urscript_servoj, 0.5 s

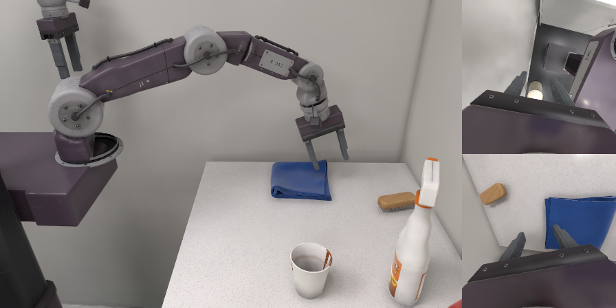R joints 70 66 51 -1 45 -77, 266 -749 1000, 10 -30 -95, -13 94 -31, 70. L joints -39 13 88 0 79 128, 331 -38 1242, 0 0 -100, -100 2 0, 59. Torso joints 780. Camera -630 -597 1529, 86 11 -49, 10 -99 -5
servoj([1.2135, 1.1506, 0.8895, -0.0183, 0.7777, -1.3477]) # right
rq_move(93) # right
servoj([-0.6878, 0.2264, 1.5315, 0.0043, 1.3822, 2.2332]) # left
rq_move(118) # left
set_torso([0.780])

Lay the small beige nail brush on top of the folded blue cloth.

servoj([1.2982, 1.1875, 1.0284, -0.1051, 0.3450, -1.8327]) # right
rq_move(97) # right
